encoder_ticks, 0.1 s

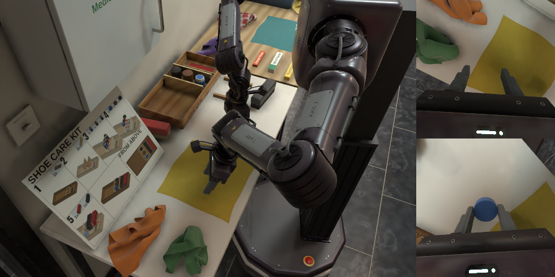R joints 68 20 -111 109 -68 -29 152, 285 -40 831, 0 0 -100, -42 91 0, 44. L joints 76 75 -115 130 -45 -43 -44, 353 265 894, 34 4 -94, 10 -99 0, 59. Torso joints 820. Base. Camera 280 893 1781, 8 -67 -74, -99 -12 0
2823,2279,783,3285,1270,1722,3773,44,2910,2898,739,3529,1535,1561,1546,59,820,0,0,2048

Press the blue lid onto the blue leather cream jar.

2843,2363,799,3311,1271,1740,3773,34,2910,2899,738,3529,1537,1561,1543,59,820,0,0,2048
